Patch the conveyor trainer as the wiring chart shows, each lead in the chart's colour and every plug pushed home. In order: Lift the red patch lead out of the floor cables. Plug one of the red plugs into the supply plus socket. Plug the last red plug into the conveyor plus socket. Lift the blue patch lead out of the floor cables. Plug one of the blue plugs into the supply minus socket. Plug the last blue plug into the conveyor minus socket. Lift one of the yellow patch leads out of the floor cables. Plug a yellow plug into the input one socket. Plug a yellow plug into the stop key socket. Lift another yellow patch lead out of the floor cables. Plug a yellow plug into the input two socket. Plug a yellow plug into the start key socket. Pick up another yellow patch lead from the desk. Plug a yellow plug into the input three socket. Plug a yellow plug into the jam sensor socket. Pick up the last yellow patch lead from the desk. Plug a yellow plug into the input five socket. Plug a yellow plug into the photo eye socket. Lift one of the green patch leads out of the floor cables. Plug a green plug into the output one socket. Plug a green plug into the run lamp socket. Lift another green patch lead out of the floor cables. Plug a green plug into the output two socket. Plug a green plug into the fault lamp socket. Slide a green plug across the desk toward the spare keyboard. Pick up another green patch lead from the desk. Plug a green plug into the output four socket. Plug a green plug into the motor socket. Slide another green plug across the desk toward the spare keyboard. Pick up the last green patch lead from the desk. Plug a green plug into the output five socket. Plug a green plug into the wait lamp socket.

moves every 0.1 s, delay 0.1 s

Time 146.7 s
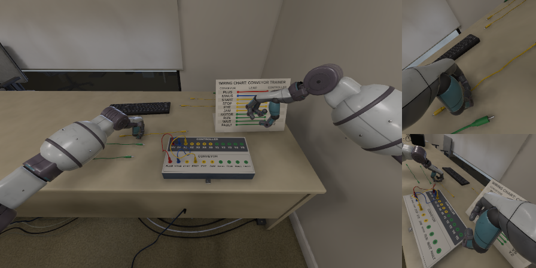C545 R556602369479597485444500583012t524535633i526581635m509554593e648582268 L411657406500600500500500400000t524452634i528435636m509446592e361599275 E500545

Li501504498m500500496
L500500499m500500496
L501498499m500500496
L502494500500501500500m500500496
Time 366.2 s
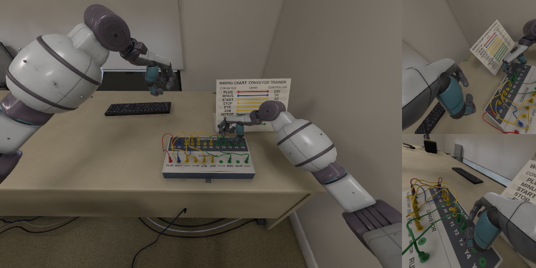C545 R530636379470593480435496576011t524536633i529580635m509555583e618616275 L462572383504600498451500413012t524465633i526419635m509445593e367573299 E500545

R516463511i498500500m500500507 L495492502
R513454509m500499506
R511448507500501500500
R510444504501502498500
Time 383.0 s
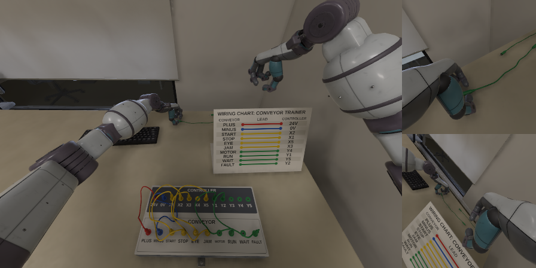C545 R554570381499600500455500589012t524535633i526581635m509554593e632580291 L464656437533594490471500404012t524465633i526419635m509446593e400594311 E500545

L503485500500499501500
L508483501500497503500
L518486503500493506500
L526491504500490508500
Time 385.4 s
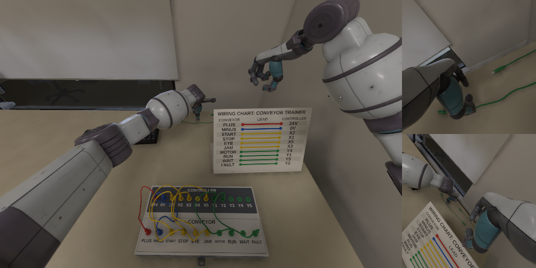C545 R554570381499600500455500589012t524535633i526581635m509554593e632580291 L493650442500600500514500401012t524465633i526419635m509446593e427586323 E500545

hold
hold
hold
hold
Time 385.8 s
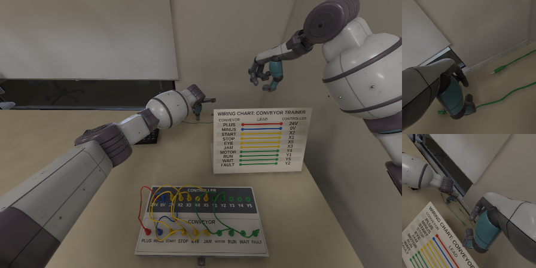C545 R554570381499600500455500589012t524535633i526581635m509554593e632580291 L493650442500600500514500401012t524465633i526419635m509446593e427586323 E500545

hold
hold
hold
hold
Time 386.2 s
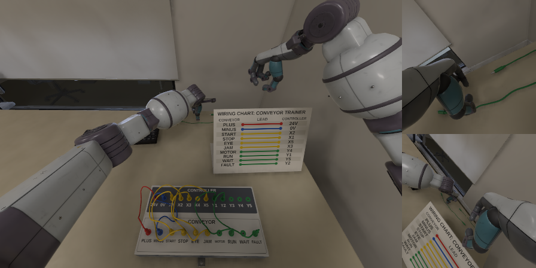C545 R554570381499600500455500589012t524535633i526581635m509554593e632580291 L493650442500600500514500401012t524465633i526419635m509446593e427586323 E500545

hold
hold
hold
hold
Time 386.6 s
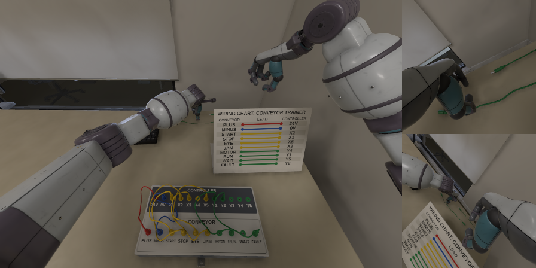C545 R554570381499600500455500589012t524535633i526581635m509554593e632580291 L493650442500600500514500401012t524465633i526419635m509446593e427586323 E500545

hold
hold
hold
hold
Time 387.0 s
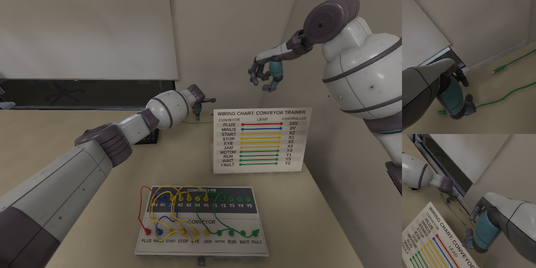C545 R554570381499600500455500589012t524535633i526581635m509554593e632580291 L493650442500600500514500401012t524465633i526419635m509446593e427586323 E500545

hold
hold
hold
hold
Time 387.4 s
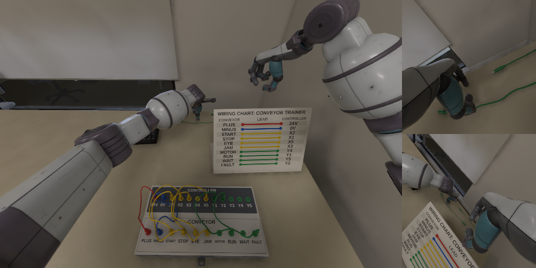C545 R554570381499600500455500589012t524535633i526581635m509554593e632580291 L493650442500600500514500401012t524465633i526419635m509446593e427586323 E500545

hold
hold
hold
hold
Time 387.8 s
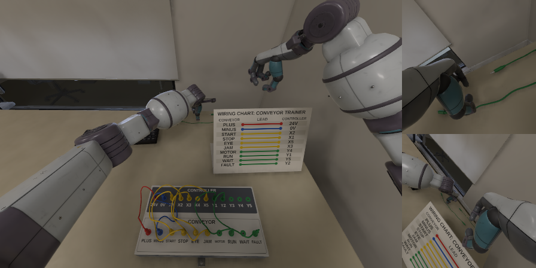C545 R554570381499600500455500589012t524535633i526581635m509554593e632580291 L493650442500600500514500401012t524465633i526419635m509446593e427586323 E500545

hold
hold
hold
hold
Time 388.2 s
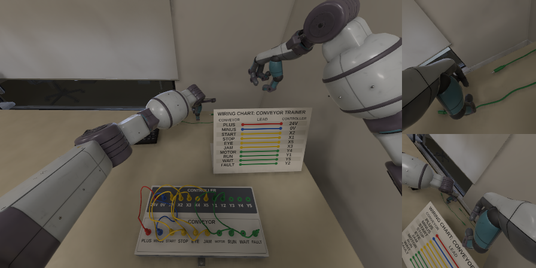C545 R554570381499600500455500589012t524535633i526581635m509554593e632580291 L493650442500600500514500401012t524465633i526419635m509446593e427586323 E500545

hold
hold
hold
hold
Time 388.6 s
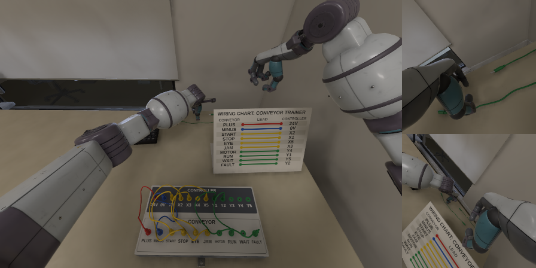C545 R554570381499600500455500589012t524535633i526581635m509554593e632580291 L493650442500600500514500401012t524465633i526419635m509446593e427586323 E500545

hold
hold
hold
hold
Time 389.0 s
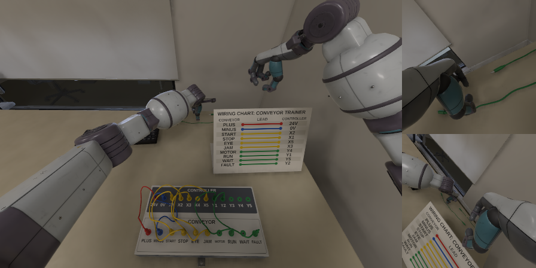C545 R554570381499600500455500589012t524535633i526581635m509554593e632580291 L493650442500600500514500401012t524465633i526419635m509446593e427586323 E500545

hold
hold
hold
hold
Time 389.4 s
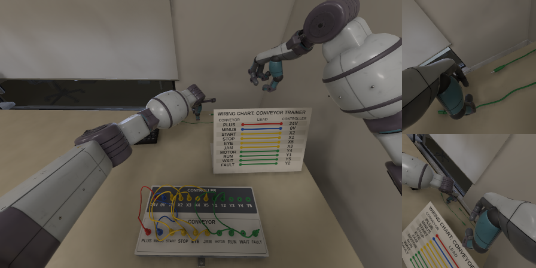C545 R554570381499600500455500589012t524535633i526581635m509554593e632580291 L493650442500600500514500401012t524465633i526419635m509446593e427586323 E500545

hold
hold
hold
hold
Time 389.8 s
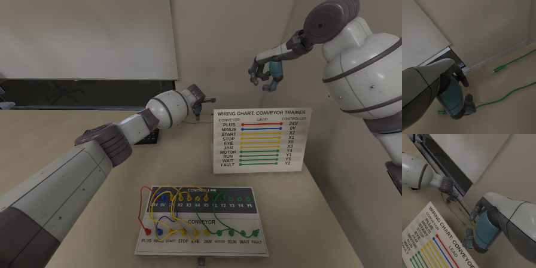C545 R554570381499600500455500589012t524535633i526581635m509554593e632580291 L493650442500600500514500401012t524465633i526419635m509446593e427586323 E500545

hold
hold
hold
hold
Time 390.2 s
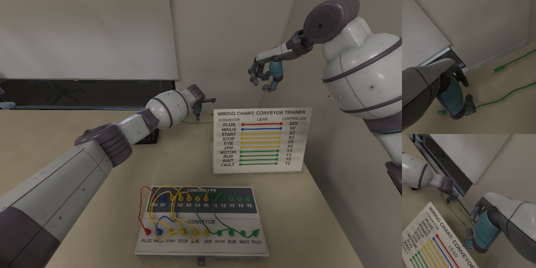C545 R554570381499600500455500589012t524535633i526581635m509554593e632580291 L493650442500600500514500401012t524465633i526419635m509446593e427586323 E500545

hold
hold
hold
hold
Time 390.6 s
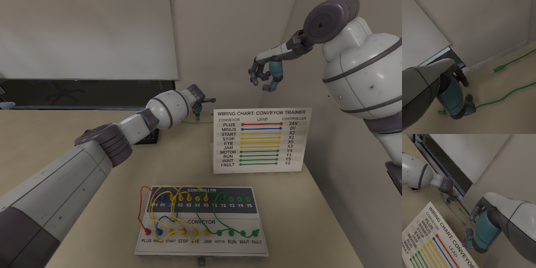C545 R554570381499600500455500589012t524535633i526581635m509554593e632580291 L493650442500600500514500401012t524465633i526419635m509446593e427586323 E500545

hold
hold
hold
L501500496
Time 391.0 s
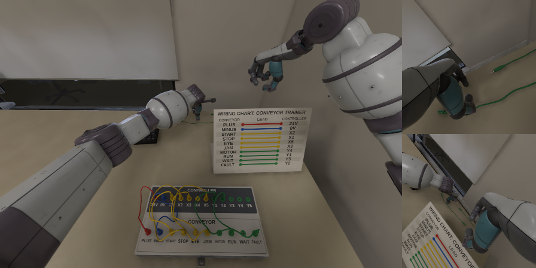C545 R554570381499600500455500589012t524535633i526581635m509554593e632580291 L493650442500600500514500401012t524465633i526419635m509446593e427586323 E500545

L501500490
L502500483499499500500
L502500479
L503500482e487503496
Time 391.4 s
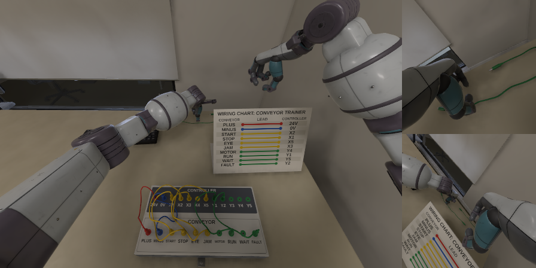C545 R554570381499600500455500589012t524535633i526581635m509554593e632580291 L494650437500600500515500401012t524465633i526419635m509446593e422588321 E500545

L502500488e491500498
L501500494
hold
hold
